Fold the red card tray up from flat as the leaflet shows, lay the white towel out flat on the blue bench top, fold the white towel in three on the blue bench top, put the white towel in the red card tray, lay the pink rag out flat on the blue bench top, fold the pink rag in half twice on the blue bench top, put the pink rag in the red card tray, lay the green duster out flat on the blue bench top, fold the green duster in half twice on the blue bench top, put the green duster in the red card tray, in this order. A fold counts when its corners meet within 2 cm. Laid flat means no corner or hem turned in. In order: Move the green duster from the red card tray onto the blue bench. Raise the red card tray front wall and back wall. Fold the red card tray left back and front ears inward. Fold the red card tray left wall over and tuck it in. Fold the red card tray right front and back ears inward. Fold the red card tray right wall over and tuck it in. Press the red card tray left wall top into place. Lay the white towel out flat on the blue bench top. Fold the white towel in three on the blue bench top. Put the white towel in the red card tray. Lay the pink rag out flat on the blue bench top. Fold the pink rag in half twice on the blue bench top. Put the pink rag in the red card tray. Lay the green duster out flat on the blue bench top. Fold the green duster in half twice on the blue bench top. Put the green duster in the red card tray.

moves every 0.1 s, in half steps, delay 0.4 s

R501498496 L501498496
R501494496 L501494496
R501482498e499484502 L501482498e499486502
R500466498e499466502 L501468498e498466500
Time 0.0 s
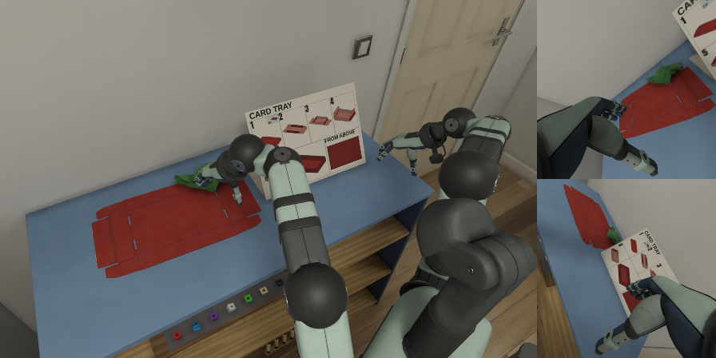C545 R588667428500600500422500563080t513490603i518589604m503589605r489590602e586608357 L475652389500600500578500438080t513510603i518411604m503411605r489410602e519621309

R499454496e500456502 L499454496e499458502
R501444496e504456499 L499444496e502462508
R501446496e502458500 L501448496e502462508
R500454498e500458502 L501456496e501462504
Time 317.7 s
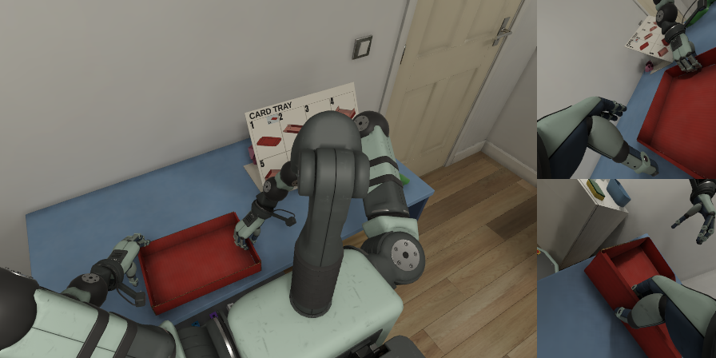C545 R487724401500600500415499447001t513535603i517549605m504549605r490548602e560629416 L424689364503594534491534406080t513511603i518411604m503410605r489410602e428595290

hold
Rt500514494
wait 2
B500498500
B500492500
B500482500
L507496502500500500500 B500472500
L511496503 B500464500
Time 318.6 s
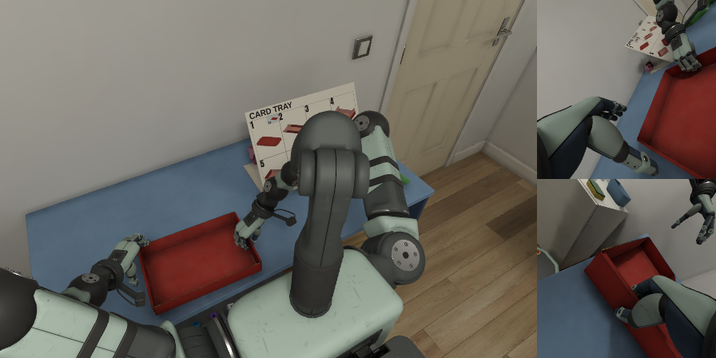C545 R487724401500600500415500447001t513535603i517549605m504549605r490548602e560629416 L424689364503594534491534406080t513511603i518411604m503410605r489410602e429595290

R509500502 B501456500
B501449500
B501443500
B500440500
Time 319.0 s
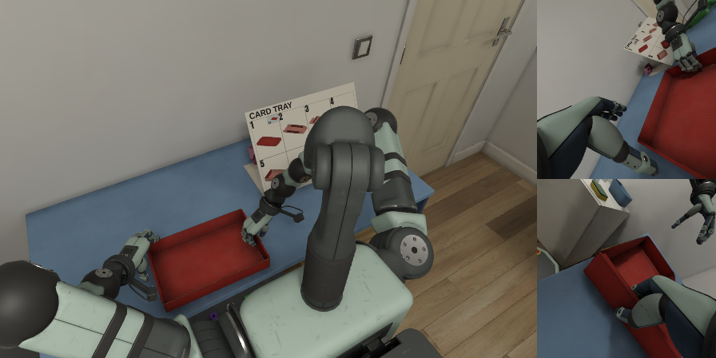C545 R497724407500600500415500447001t513535603i517549605m504549605r490548602e570629422 L434689370503594534491534406080t513511603i518411604m503410605r489410602e439595296

B500436500
B501434500
B501432500
Rt499513494 B500433500
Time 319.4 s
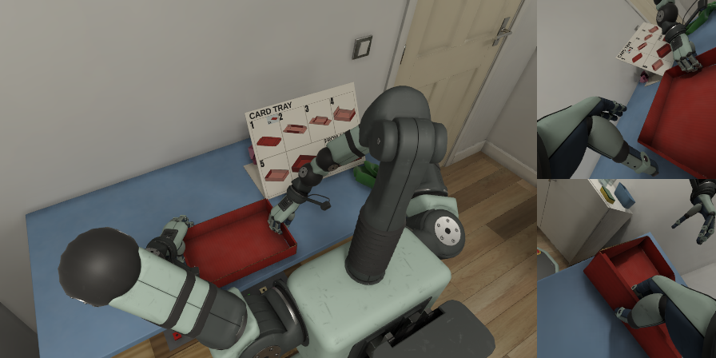C545 R518724419500600500415500447001t513535603i517549605m504549605r490548602e591629434 L455689382503594534491534406080t513511603i518411604m503410605r489410602e459595308

B500436499
B501439500
B501443500
B501449500
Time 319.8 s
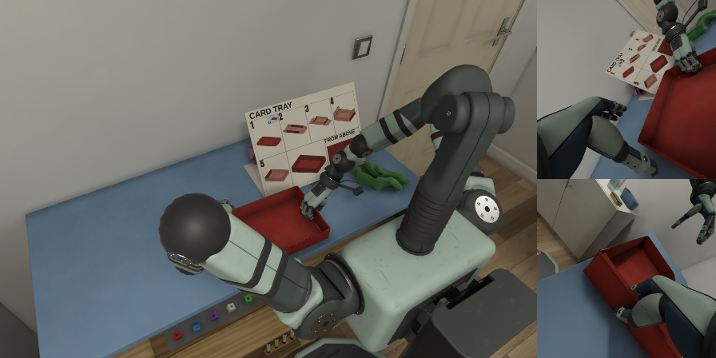C545 R543724434499600500415499447001t513535603i517549605m504549605r490548602e616629448 L481689397503594534491534406080t513511603i518411604m503410605r489410602e485596323

B500456500
B500464500
B500472500
B500481500
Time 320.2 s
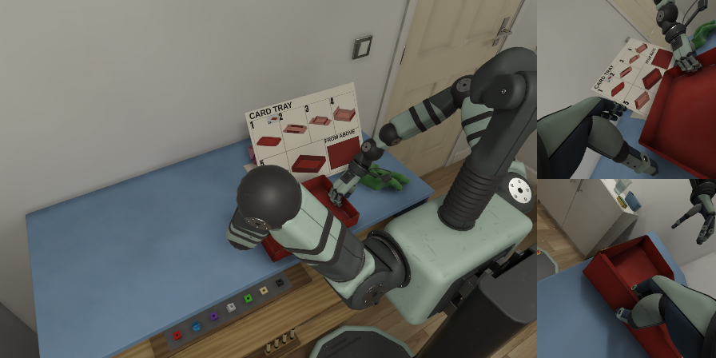C545 R566724447499600500415499447001t512534603i517549605m504549605r490548602e638629461 L503689410503594534491534406080t513511603i518411604m503410605r489410602e507596335

B500490500
hold
hold
hold
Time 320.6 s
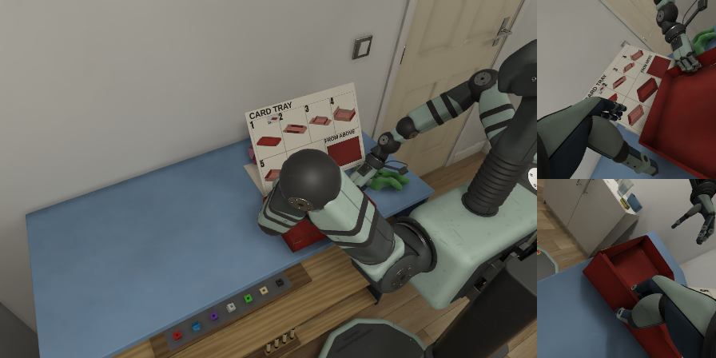C545 R577724453499600500415499447001t512534603i517549605m504549605r490548602e649629467 L515689416503594534491534406080t513511603i518411604m503410605r489410602e518596342

hold
hold
hold
hold
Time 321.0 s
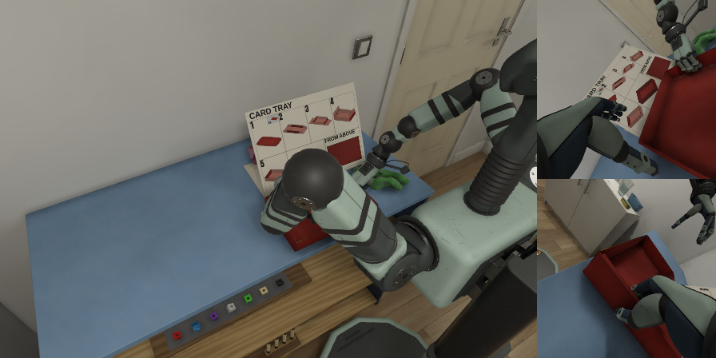C545 R577724453500600500415500447001t512534603i517549605m504549605r490548602e650629468 L514689416503594534491534406080t513511603i518411604m503410605r489410602e518596342

hold
R501500498t500510496i500493497m500498499r500499500
R502502500t500503499i500498499m500499500r500499500
Rt500499500i500501500m500501500r500501500
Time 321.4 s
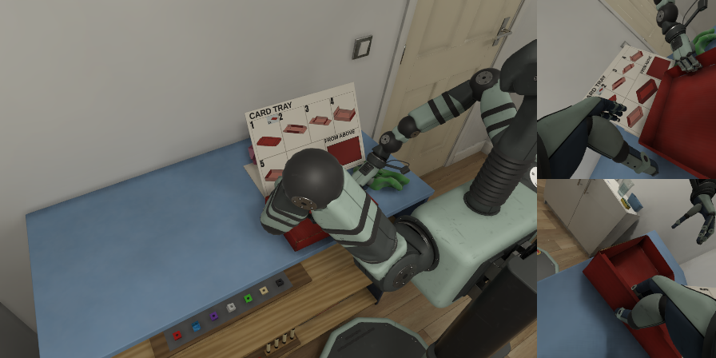C545 R577724453499600500415499447001t512534603i517549605m504549605r490548602e650629468 L515689416503594534491534406080t513511603i518411604m503410605r489410602e518596342

hold
Rt500499500i500501500m500501500r500502500
Ri500501500m500501500
Rt500497500i500503500m500504500r500504500
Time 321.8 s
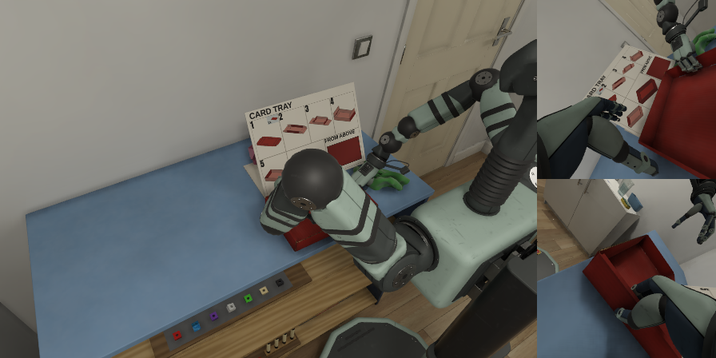C545 R577724453500600500415499447003t513533604i517550605m504549605r490548602e650629468 L514689416503594534491534406080t513511603i518411604m503410605r489410602e518596342

R501494498m500503500r500503500
R501486498t500492500i500506500m500506500r500506500
R501472498t500496500i500503500m500502500r500502500
R499456496t500492500i500506500m500504500r500505500
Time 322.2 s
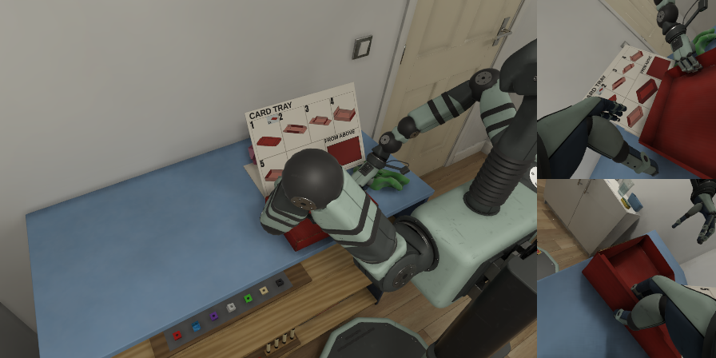C545 R577724453500600500415499447008t513531604i517552605m504551605r490550602e650629468 L514689416503594534491534406080t513511603i518411604m503410605r489410602e518596342

R500442498i500503500m500502500r500502500
R504434501t500491500i500505500m500506500r500506500
R509440504499506502500i500502500m500504500r500503500
R511452510498516509500t500493500i500505500m500506500r500506500
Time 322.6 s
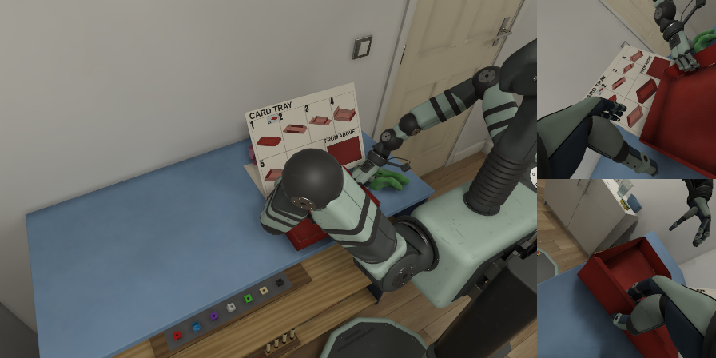C545 R577719453500600500415499447020t513524604i517557605m504556605r490555602e651625466 L514689416503594534491534406080t513511603i518411604m503410605r489410602e518596342

R514464515497524513500t500498500i500503500m500503500
R517476518495528514500t500498500i500505500m500504500r500506500
R517480520495528514500
R517482518495526514500t500497500i500504500m500504500r500505500
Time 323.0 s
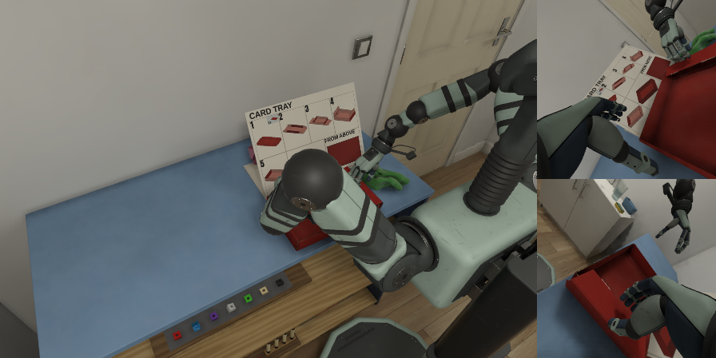C545 R578706454496600499413497452034t513515604i517562605m504562605r489560602e659619463 L514689416503594534491534406080t513511603i518411604m503410605r489410602e518596342

R517482518495526514500i500502500m500502500r500503500
R517482516495528514500t500495500i500503500m500504500r500504500
R517482518498528515500t500497500m500502500r500502500e552524493
R516480523498528515500t500495500i500504500m500504500r500504500
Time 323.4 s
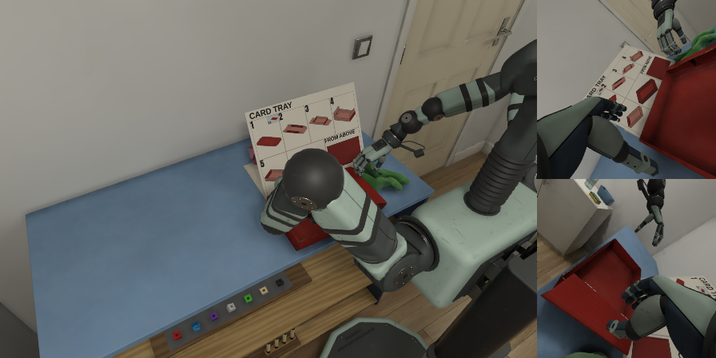C545 R581701459486599497405486471040t512513604i517567605m504566605r489566602e671621462 L515689416503594534491534406080t513511603i518411604m503410605r489410602e518596342

R515480527497526513500t500498500i500502500m500502500r500502500
R513480534500526515500t500495500i500504500m500505500r500505500
R511480536502524516500t500498500i500501500m500502500r500502500
R508480541502524516500t500495500i500504500m500505500r500505500
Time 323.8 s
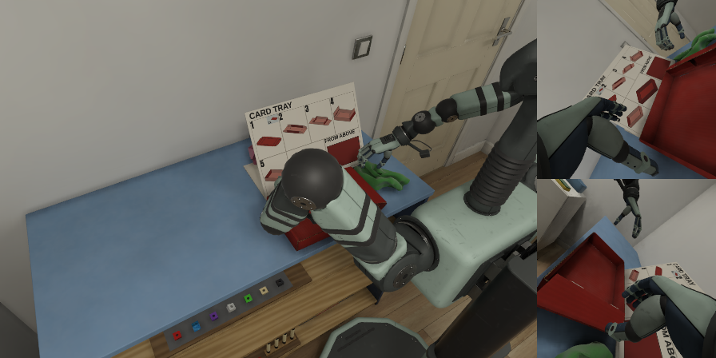C545 R584697463475597499404475492048t512509604i517570605m504569605r489570602e683626460 L515689416503594534491534406080t513511603i518411604m503410605r489410602e518595342

R507480546502526516500t500499500i500502500m500501500r500501500
R508480548504526516500t500496500i500505500m500504500r500504500
R508480548504524516500t500499500i500502500m500501500r500501500
R510478547504524516500t500495500i500504500m500505500r500505500
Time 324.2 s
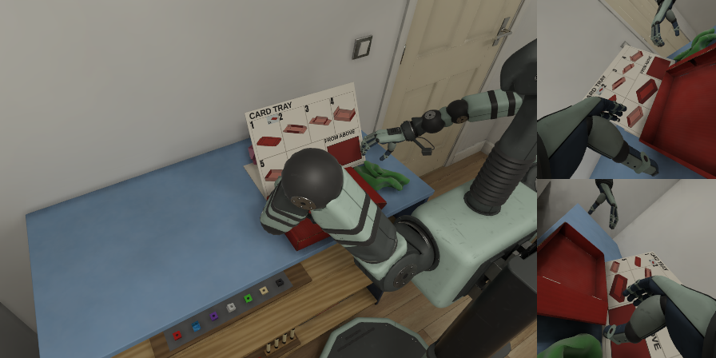C545 R586693472464593505407464510055t512505604i517573605m504573605r489574602e691630458 L515689416503594534491534406080t513511603i518411604m503410605r489410602e518595342

R509482537501520514500t500493500i500507500m500507500r500507500
R504490517i500506500
hold
R500498498502500500500
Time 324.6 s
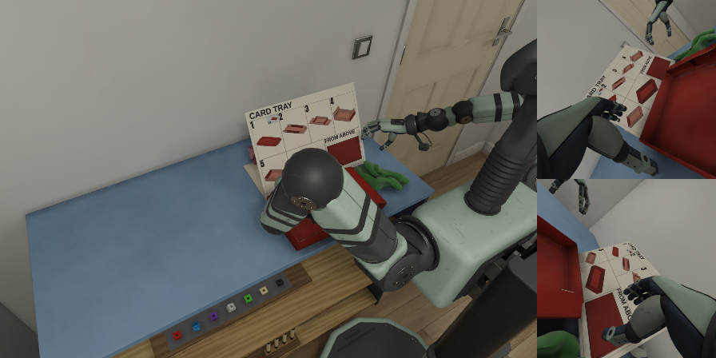C545 R587688483455588515416452526062t512502604i518577605m503577605r489577602e695634456 L515689416503594534491534406080t513511603i518411604m503410605r489410602e518595342

hold
hold
hold
hold
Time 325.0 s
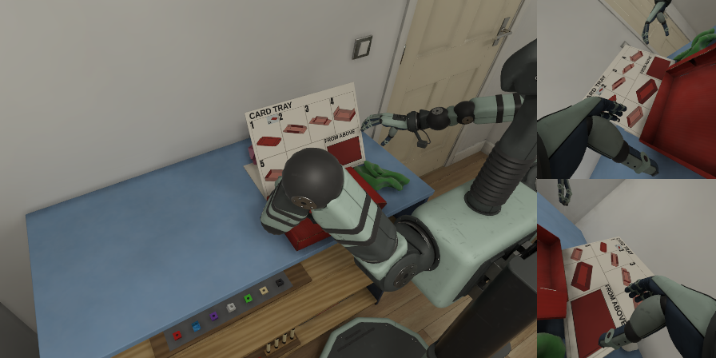C545 R587687486453586517419450530074t512496604i518583605m503583605r489583602e696635456 L515689416503594534491534406080t513511603i518411604m503410605r489410602e518595342

R499500496
hold
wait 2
R499508482499486502500t500503500i500497500m500497500r500497500 L513510511496514501500t499496501i500503501m500504500r500503500e499502535
R499520465499470504500t501508501i500496501m500498500r500494500 L524520523491528504500t499491502i500502500m500502500r500506500e499502568
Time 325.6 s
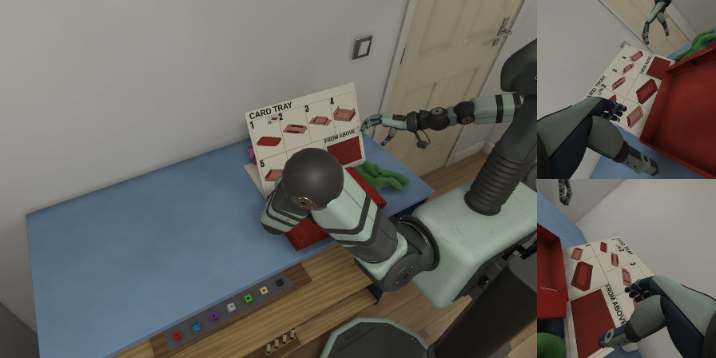C545 R587687486453586517419450529074t512496604i518583605m503583605r489583602e696635456 L515689416503594534491534406080t513511603i518411604m503410605r489410602e518595342

R500526461499464504500t500502500i500499500m500499500r500498500 L528524530489534505500t500485503i500505502m500504501r500506500
R500526459499464504500t500503500i500497500m500497500r500497500 L527526532491536504500t500495500i500503500m500502500r500501500
R501526454501464506500t500503500m500495500r500496500 L526526529491534504500t500497500i500506500m500505500r500502500
R498526453501464506500t500504500i500496500r500495500 L525524525491534504500t500499499m500506500r500504500
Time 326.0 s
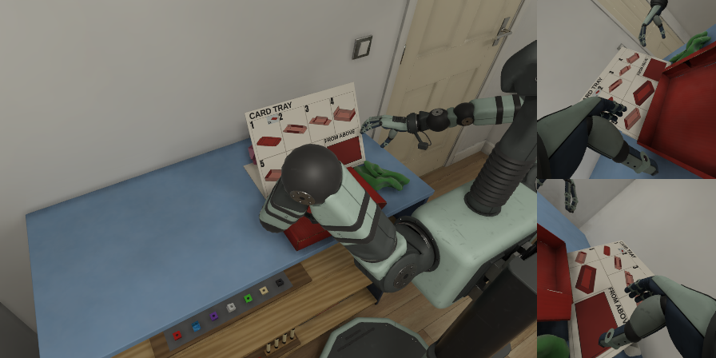C545 R587689482450586512417449521069t512499604i518580606m503581605r489581602e696637456 L517691419505595530481531407080t513508604i518413605m503413605r489413602e518596349

R498524453499464504500t500504500i500496500m500495500r500495500 L525524525491534504500t500496500i500505500
R498522457499464504500t500504500i500495500m500495500r500495500 L523524527491534504500i500506500m500506500r500505500
R498524459499464504500t500504500m500495500r500495500 L523526527491534504500t500496500i500506500m500505500r500504500
R498524459499464504500t500504500i500495500m500495500r500495500 L523530525491532504500t500496500i500505500m500505500r500504500
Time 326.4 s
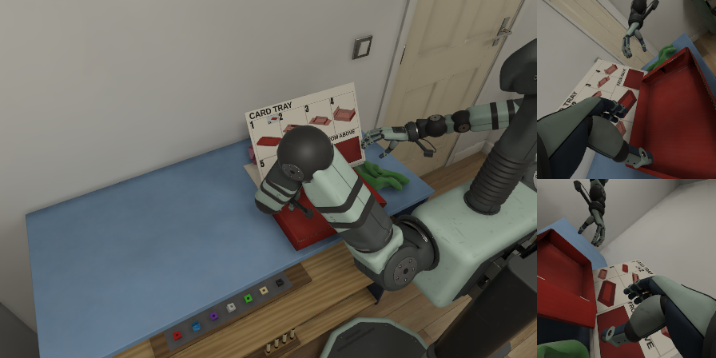C545 R586695472446584498416446497062t513503605i517577606m503577605r489576602e695640458 L523697425509597521456523413069t513500605i518419605m503417605r490417602e516599362

R499524463499464504500t500504500m500495500r500495500 L519538520491526506500t500496500i500504500m500505500r500504500
R500526467500466506500t500504500i500496500m500495500r500495500 L516544513493522506500t500496500i500504500m500505500r500505500
R500530475500480506500t500504500i500496500m500495500r500496500 L514550507495518505500t500501500i500501500m500501500r500505500
R498530482497494505500t500504500i500496500m500495500r500497500 L513554503496518507500t500496500i500503500m500501500r500505500
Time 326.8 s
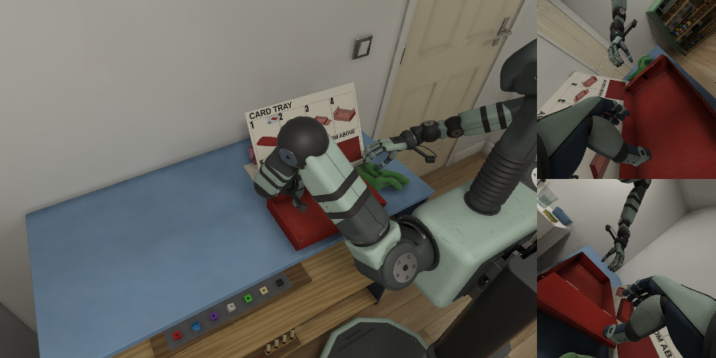C545 R586701463446582482422443475052t513507605i517572606m504571605r489570602e689641462 L528703431509599511435515426058t513496605i518426605m503423605r490422602e517603374

R499530488497498505500t500504500i500495500r500498500e490530509 L511554501496518507500t500500499i500501500m500501500r500501500
R499530494497500505500t500502500i500498500m500499500 L507552502496516507500t500498500i500502500r500502500
R498524499497500505500t501513498i500492499m500496499 L505542503497510505500t500492500i500506500m500504500r500501500
R495518497t500501500i500499500m500499500 L505530503t500499500i500501500m500502500
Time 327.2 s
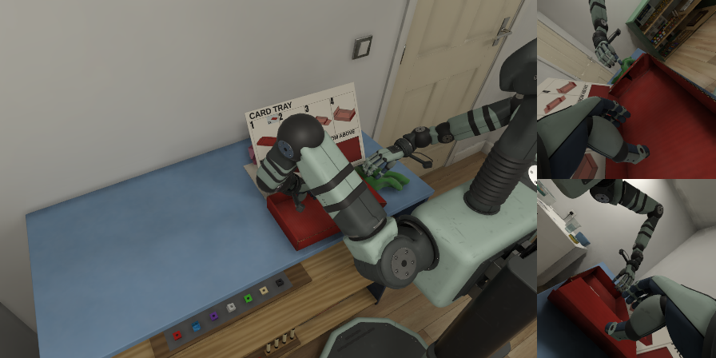C545 R586707457446580472429439464042t513511605i517567606m504565605r489565602e683644466 L531715434506600505423508436053t513493605i518429605m503427605r490428602e517610385

R493514496500500502500t500504500i500497500m500499500 L504524501i500499500
R493510496499502502500t499496500i500502500m500502500 L502516500
R494510493499502502500m500501500 L501512496t500502500
R494508493499500504500t500497500 L500514494
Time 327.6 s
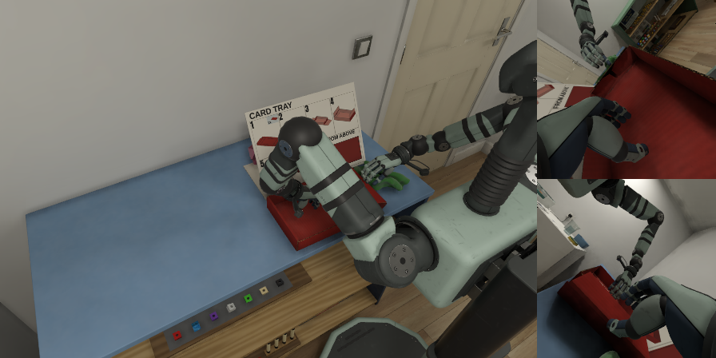C545 R585713457444577470431437465029t513519604i517561605m504562605r489564602e681649467 L532724435503600502418503443044t513488605i517433605m503430605r490430602e517617392

R493504496 L499518496
L497522497t501501501
L497522495
hold
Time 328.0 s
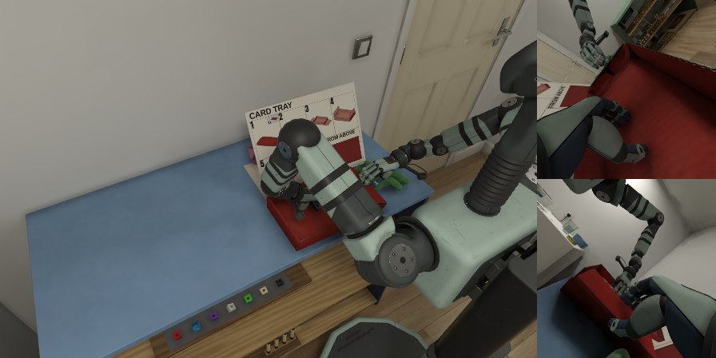C545 R584715456442576470433435466035t512516604i517563605m504563605r489564602e680652468 L533726435502600503418503443048t512491604i518431605m503430605r490430602e517618393

Rt500501500 Lt501499501
hold
R498500499
Lt500498501
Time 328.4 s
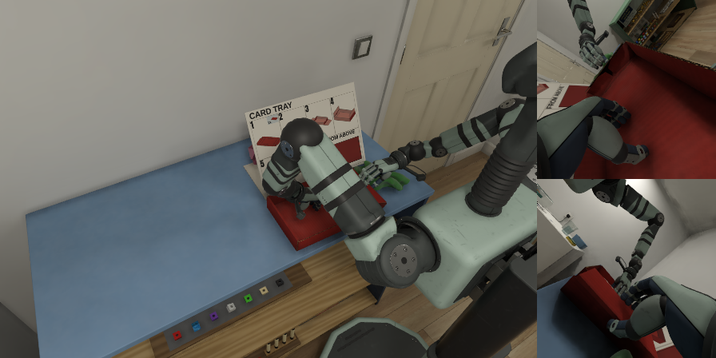C545 R583715456441575470433434466036t513515604i517563605m504563605r489564602e679652469 L533726435501600502418502443050t512492604i518430605m503430605r490430602e518618393

R496500499
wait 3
R491502498498500500500 Lt500498501
R486504495
R483502492504500493500
R483500492509500485500 Lt500497500
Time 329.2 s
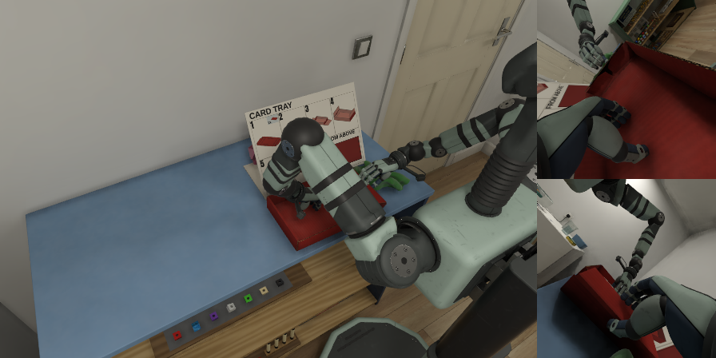C545 R583715456441575470433434466035t513515604i517563605m504563605r489564602e679652469 L533726435500600502418501443049t513492605i518430605m503430605r490430602e518618394

R485500491510500481500
R485500491511500479500
R485498491511500479500
R486498493511500479500
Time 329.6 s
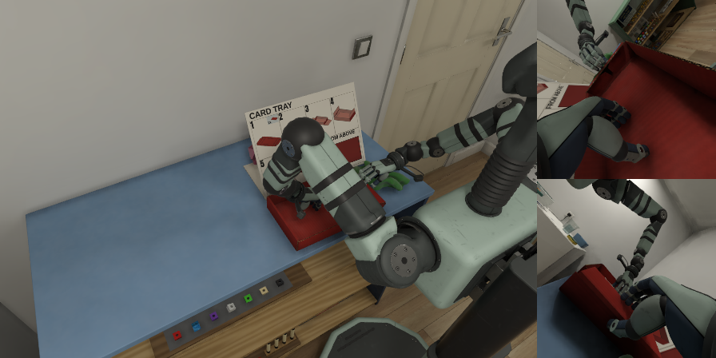C545 R581716455445579472430438464035t513515604i517563605m504563605r489564602e676650469 L533726435500600502418501443049t513492605i518430605m503430605r490430602e518618394

R488500493511500479500
R486500493511500479500
R483502490512500474500
R481504488515500471500
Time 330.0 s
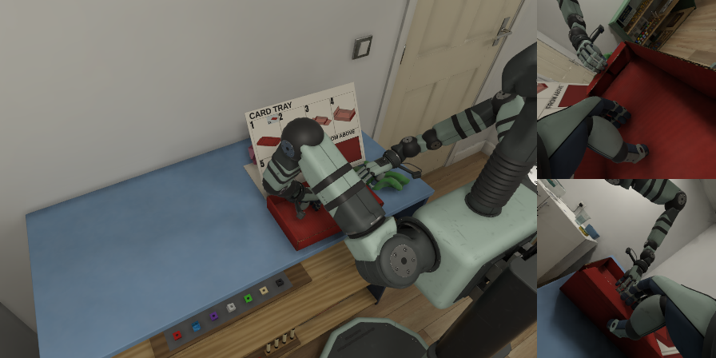C545 R578716453458588479421453460035t512515604i517563605m504564605r489564602e671642470 L533726435500600502418501443049t513491604i518430605m503430605r490430602e518618394

R481508490513500476500
R484510494507500486500e471492501
R489512497
R496514499t500501500i500499500m500499500r500498500
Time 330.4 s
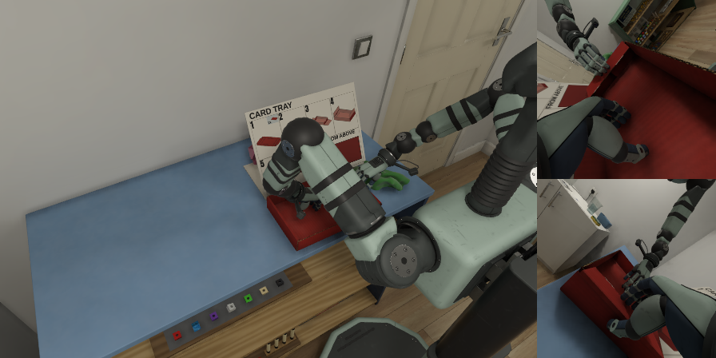C545 R576717452475596488415473456036t512515604i517563605m504564605r489564602e662633469 L533726435500600502418501443049t513492604i518430605m503430605r490430602e518618394

R498514500499500502500t501509499i500496500m500498500r500495500
R500514500497500505500t502519496i500490498m500495499r500494500
R500512500501500498500t503531490i500484496m500492498
R498510499504500493500t504535486i500482494m500491497
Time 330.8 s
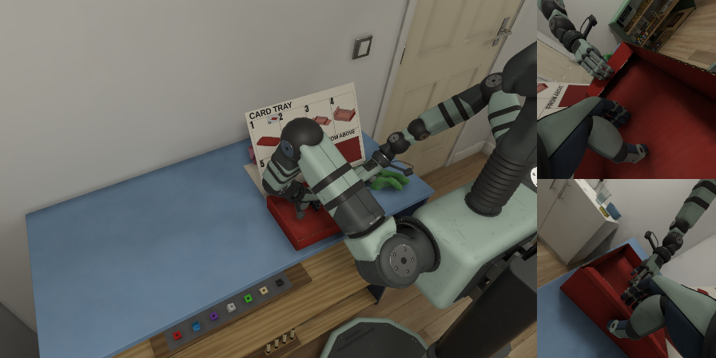C545 R575720451481598491413479455036t512514604i517563605m504563605r489564602e658633469 L533726435500600502418501443049t513491604i518430605m503430605r490430602e518618394

R493506496502500493500t502525491i500491497m500495498 Lt501496500
R488500493t501517495i500496500m500496500r500496500
Rt500505500i500503502m500500501 Li500502500m500501500
Rt500500501i500506503m500502502r500496500 Lt502485500i500506500m500503500
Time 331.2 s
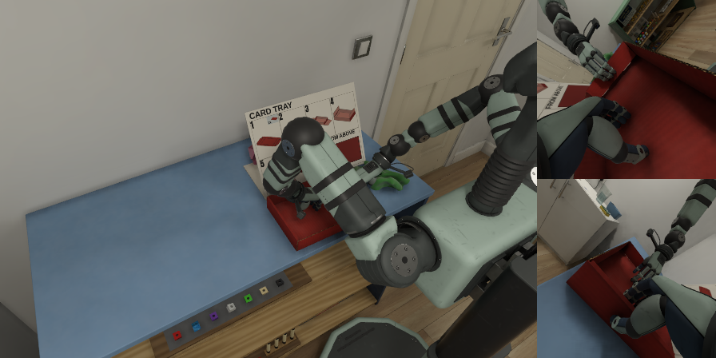C545 R576722452483598492412481456013t513527602i518550602m504556603r489558602e657634469 L533726435500600501418501443051t512494604i518430605m503430605r490430602e518618394

Rt499498501i500506502m500504501 Lt502478499i500509500m500505500
Rt499498500i500505501 Li500509499
Rt499497501i500503501m500503501 Lt502480499i500507499m500502499
Rt500498500i500503500 Lt502484500i500502500m500499500
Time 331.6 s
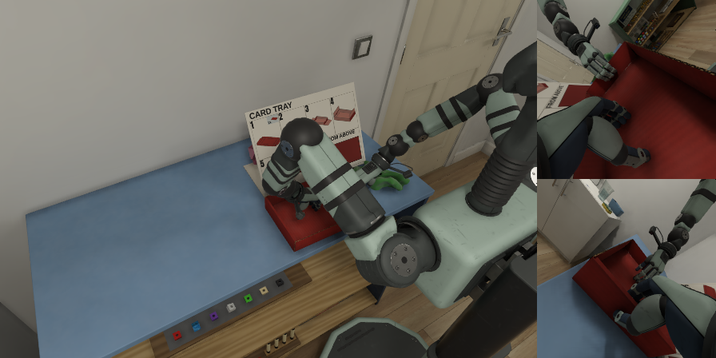C545 R575722452484598492412482455011t513528603i518550604m504553604r489554602e656633469 L533726435501600502418502443053t511497604i517432605m503431605r490430602e518618393

Rt500498500 Lt501496501i500493501m500496501r500502500
Ri500502500m500501500 Lt502497501i500491501m500495501r500500499
R500502500501500498500 Li500491500r500499500
R498504499504500493500t500500501r500502500 L501522496t502494500i500492500m500496500r500499500
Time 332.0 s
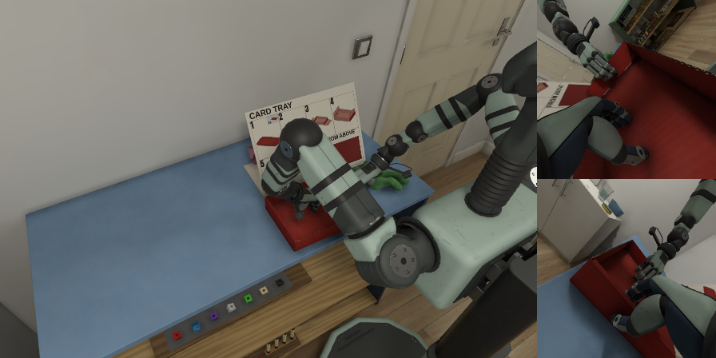C545 R575722451484598492412482455021t512522604i518556605m504557605r489554602e656633469 L532726435500600502418501442044t511493604i517439605m504435604r490430602e518618393

R498504499507500486500t500499501i500501500r500503500 Lt502493500i500494500
R498504499509500485500t501511498i500494499m500497499r500501500 Lt502491500i500499500m500497500
R498504500507500488500t502522493i499488497m500493498r500497499 Lt502490500
R500504500504500491500t504532486i499481494m500490497r500495499 Lt503489500i500501500
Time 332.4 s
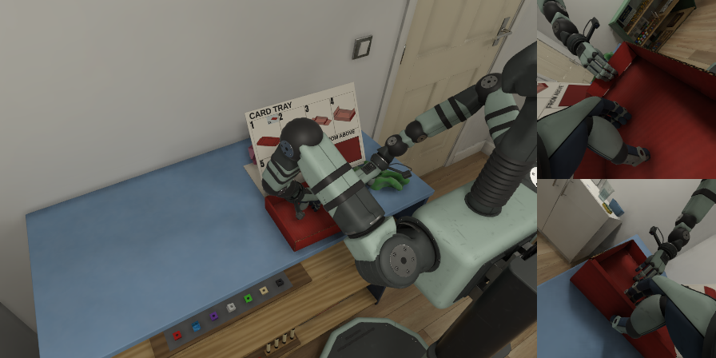C545 R575723452486599493412485455023t512521604i518557605m504558605r489554602e655632469 L533726435500600502418501443053t512497604i517430605m504431605r490429602e518618394

R500502500503500495500t504533483i499482493m500490497r501495498
R498498499501500498500t504530483i500486494m500492497r501496499 Lt503488501
R495498495501500498500i500487494m500494498r500497499 Lt503486501i500502501
R495500497501498498500t504527485i500486494m500494499 Lt503485501
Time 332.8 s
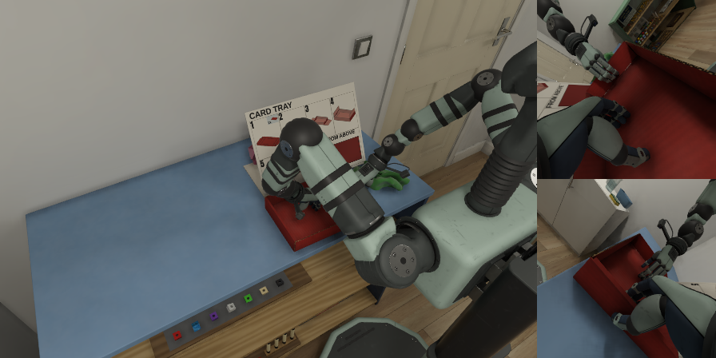C545 R576724452496600498411496455008t513530602i517548603m504552603r489553601e650629468 L533726435500600502418501443054t512496604i517428605m504430605r490430602e518618394

R495500497501498498500i499485493m501494498 Lt503484500m499499501
R497500497r500499500 Lt503483500i500502500m500501501
R499500496500500498500t503525487i498487495 Lt504482499m500501500
Rt503522489i502489495m500496498 Lt504482499
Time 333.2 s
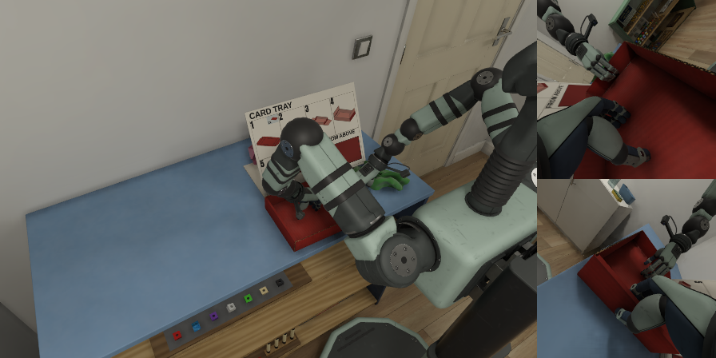C545 R576724453498600500411498455001t513534601i519547603m503548602r490549600e649628467 L533726435500600502418501443055t512496604i518429606m504429605r490430602e518618394

Rt503520491i502489496 Lt504481499m500502500
Rt502518492i500491496 Lt504481499m500502500
Rt502516493i501492497m500497499r500500501 Lt504480499m500502500
Rt502515494i500493498 Li500503499
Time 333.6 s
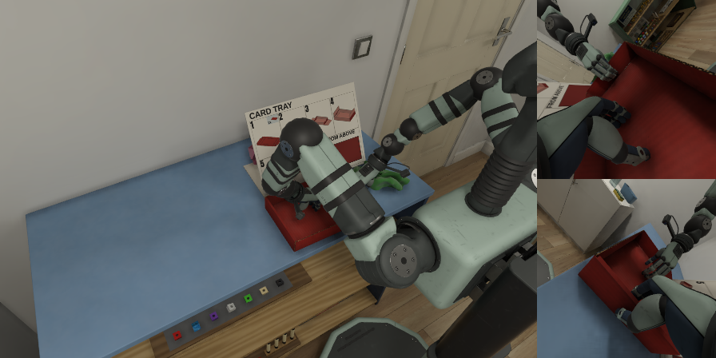C545 R577724452500600500411500455001t513534602i517547603m504548603r490549600e649627467 L532726435500600502418501443053t512495604i518430606m503429605r490430602e518618393

Rt502513494i500494498 Lt504479498m500503499
Rt501512495r500499500 L505510495t504479498m500502500
Ri500495498 L507492496t504479498i500499500m500502500
Rt501511496m500498499 L512472497t504483498i500498501m500499501
Rt501513495i499493498m500495498r500499500 L515454494t500503500m500499500
Rt501514495 L526452487502500491500t497512501i500500501m500499500r500501500
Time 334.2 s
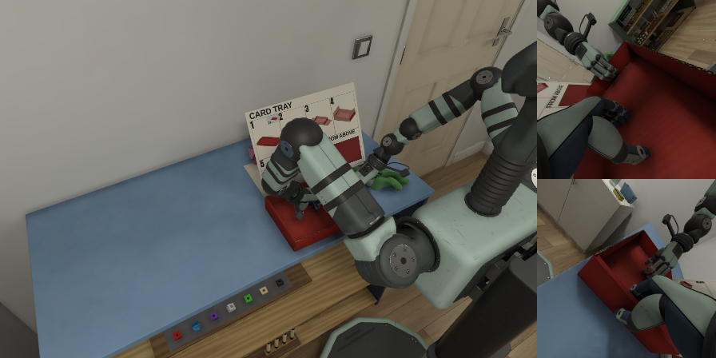C545 R576724452500600500411500455001t513533602i518547604m504548603r490549601e649627467 L532726435500600501418501443049t512493604i518432605m503431605r490430602e518618393

Rt501515494i499492497 L535458485502504483500t497518502i500497500m500497500r500498500
Rt501514495r500498499 L546464484502504477500t498510501i500501500m500501500r500501500
Rt501512496i500493498 L553470481502504475500t499509500i500497499m500497500r500497500
Rt501511496i500494498r500499500 L558470477502506475500t500503500i500499500m500499500r500499500
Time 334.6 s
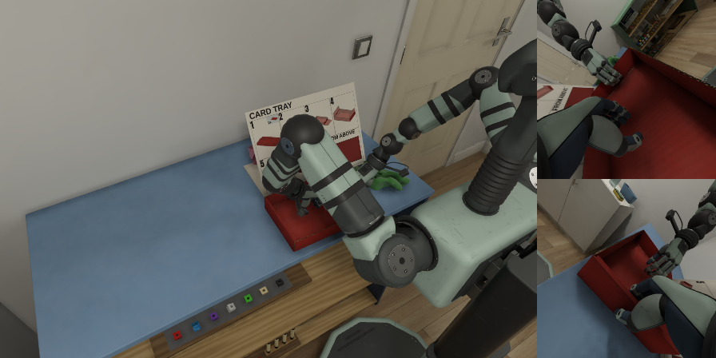C545 R576724453500600500411500455002t513533603i518547604m504548603r490549602e649627467 L535719434503600502418504443034t515477603i518431606m503431605r490430602e520612389

Rt501510497i500495499 L558472477502506477500t500506500i500495500m500495500r500495500
Rt500508498i500496499m500496499 L545478482501504481500t500508500i500493500m500493500r500493500
Rt500506498i500497499m500497499 L523490492t500509500i500492500m500491500r500491500
Rt500505498i500498499 L505498497i500494500
